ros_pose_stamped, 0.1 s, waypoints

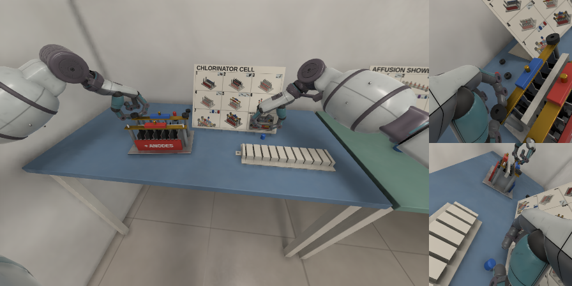R 834 15 56, 1 0 -100, -20 98 0, 19, tips 25 31 133, 25 86 135, 9 54 93. L 626 543 110, 0 0 -100, -100 9 0, 5, tips 12 -40 134, 40 -75 135, 9 -56 86. Camera 255 31 423, 71 28 -65, 37 -93 0
right_pose: {position: {x: 0.8336, y: 0.0153, z: 0.0559}, orientation: {x: -0.102, y: 0.995, z: -0.002, w: 0.003}}
right_gripper: {position: 0.0191}
right_thumb: {thumb_x: 0.0245, thumb_y: 0.0305, thumb_z: 0.1334}
right_index: {index_x: 0.0253, index_y: 0.0858, index_z: 0.1347}
right_middle: {middle_x: 0.0087, middle_y: 0.0543, middle_z: 0.0925}
left_pose: {position: {x: 0.6256, y: 0.5429, z: 0.1102}, orientation: {x: -0.676, y: 0.737, z: 0.001, w: 0.000}}
left_gripper: {position: 0.0047}
left_thumb: {thumb_x: 0.0118, thumb_y: -0.0401, thumb_z: 0.1337}
left_index: {index_x: 0.0400, index_y: -0.0747, index_z: 0.1350}
left_middle: {middle_x: 0.0087, middle_y: -0.0558, middle_z: 0.0864}

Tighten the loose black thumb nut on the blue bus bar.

right_pose: {position: {x: 0.8332, y: 0.0157, z: 0.0568}, orientation: {x: -0.097, y: 0.995, z: -0.002, w: 0.002}}
right_gripper: {position: 0.0199}
right_thumb: {thumb_x: 0.0246, thumb_y: 0.0307, thumb_z: 0.1333}
right_index: {index_x: 0.0250, index_y: 0.0859, index_z: 0.1347}
right_middle: {middle_x: 0.0087, middle_y: 0.0547, middle_z: 0.0922}
left_pose: {position: {x: 0.6257, y: 0.5436, z: 0.1096}, orientation: {x: -0.674, y: 0.738, z: -0.003, w: 0.002}}
left_gripper: {position: 0.0130}
left_thumb: {thumb_x: 0.0153, thumb_y: -0.0340, thumb_z: 0.1328}
left_index: {index_x: 0.0359, index_y: -0.0814, index_z: 0.1341}
left_middle: {middle_x: 0.0087, middle_y: -0.0558, middle_z: 0.0865}
